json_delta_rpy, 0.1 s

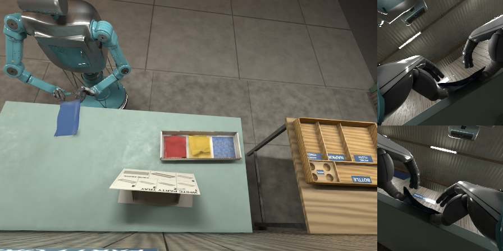R 416 -40 807, 85 51 10, -12 0 99, 34, tips 15 22 125, 21 71 125, 4 71 125. L 394 53 809, 97 -19 16, 16 0 -99, 33, tips 15 -23 124, 21 -71 126, 4 -71 125. Base. Camera 1133 638 2076, -42 11 -90, 0 99 13

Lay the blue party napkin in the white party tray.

{"right": {"position": {"x": -0.1, "y": 0.0, "z": -1.1}, "grip": 0.26, "thumb": {"thumb_x": 0.0, "thumb_y": 3.8, "thumb_z": 0.0}, "index": {"index_x": 0.6, "index_y": -5.2, "index_z": -0.8}, "middle": {"middle_x": 0.0, "middle_y": -5.5, "middle_z": -0.6}}, "left": {"position": {"x": 0.0, "y": 0.0, "z": -1.0}, "grip": 0.29, "thumb": {"thumb_x": -0.2, "thumb_y": -4.1, "thumb_z": 0.1}, "index": {"index_x": 0.0, "index_y": 4.9, "index_z": 0.0}, "middle": {"middle_x": 0.0, "middle_y": 4.2, "middle_z": -0.1}}}
